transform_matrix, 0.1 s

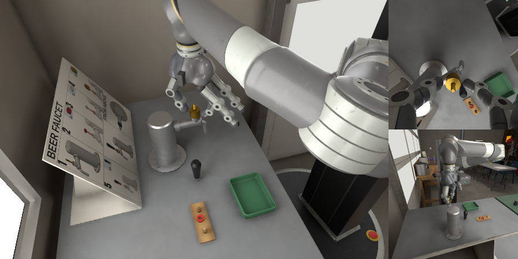R 432 -192 181, 0 0 -100, -68 74 0, 38, tips 0 -32 176, 30 124 157, 0 29 178, -30 124 157. Camera 647 355 678, -25 -67 -70, -91 41 -6
matrix: -0.736 -0.676 -0.002 0.432 -0.676 0.736 -0.004 -0.192 0.004 -0.002 -1.000 0.181; gripper: 0.038; thumb: 0.000 -0.032 0.176; index: 0.030 0.124 0.157; middle: 0.000 0.029 0.178; ring: -0.030 0.124 0.157

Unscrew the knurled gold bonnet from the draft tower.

matrix: -0.953 -0.302 -0.003 0.431 -0.302 0.953 0.005 -0.192 0.001 0.006 -1.000 0.180; thumb: 0.000 -0.032 0.175
